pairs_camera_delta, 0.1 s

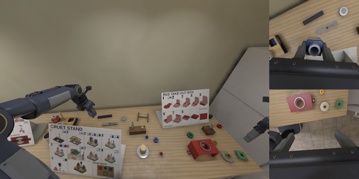R 531 206 402, 0 80 59, 100 -1 1, 110. L -304 143 672, 7 61 79, 92 27 -29, 40. Base. Camera 743, 0 -80 -60

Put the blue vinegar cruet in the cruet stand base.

R: position x=+0 y=+0 z=+0 | L: position x=-53 y=-7 z=+9 rotation rx=+0.4 ry=-4.3 rz=-2.6 grip=-10 | base forward=+0 left=+0 turn_left=+0.0
